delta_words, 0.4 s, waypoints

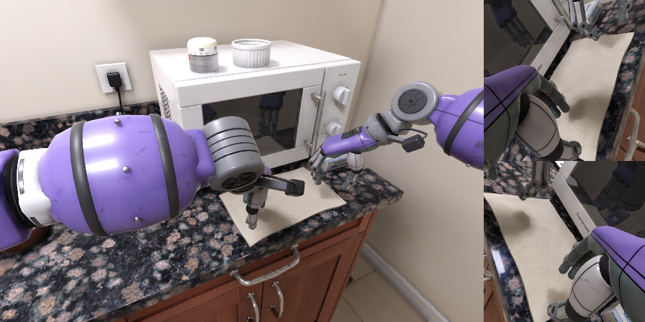R 203 357 442, 0 100 0, -90 0 43, 42, tips 15 18 124, 21 75 125, 4 76 125, -13 76 121. L 27 356 348, 0 100 0, -26 0 -97, 43, tips 15 -18 124, 21 -76 125, 4 -76 125, -12 -76 122. Camera 413, 0 56 83, 100 0 0

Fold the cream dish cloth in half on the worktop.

R right 2 down 16 tipaway 0 open 1t500500500i500501500m500500500r500501500 L down 17 away 1 tipaway 0t500500500i500500500m500499500r500500500
